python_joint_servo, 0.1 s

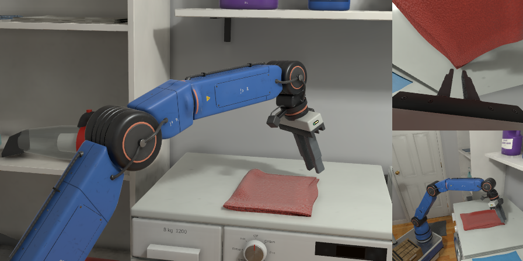R joints 81 33 52 -5 70 10, 395 -1015 892, -1 -43 -90, 100 -1 0, 24. Camera -742 82 1319, 83 -52 -21, -53 -85 1
arm.servo_j([1.419, 0.579, 0.903, -0.079, 1.214, 0.172])
arm.gripper.move(0.024)

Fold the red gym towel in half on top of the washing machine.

arm.servo_j([1.418, 0.553, 0.874, -0.078, 1.268, 0.168])
